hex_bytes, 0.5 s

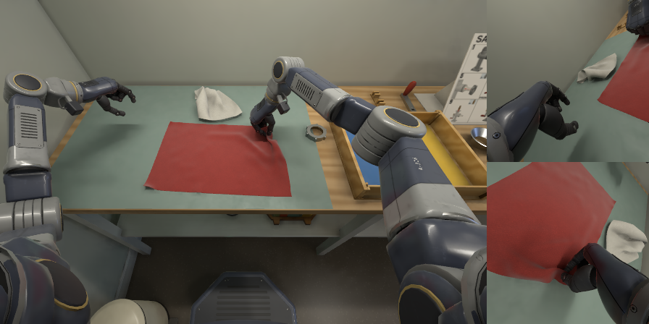R 86 548 510, 35 94 -1, -94 35 3, 0, tips 17 42 123, 16 55 125, 7 45 63, -10 43 56, -22 42 51. L -382 448 537, 20 94 28, -54 34 -77, 24, tips 15 -20 124, 15 -74 126, 7 -43 74, -10 -40 66, -21 -39 59. Base. Head 0 55. Camera 1431, 0 82 57, 100 0 0

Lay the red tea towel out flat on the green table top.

8017DE8067CB7ED806FFF7CB6718B67A897E8BA7F97EA8468027E78427FD7E3830800800800800800800C01800800800800800800800800800800800800800800800800800800800800
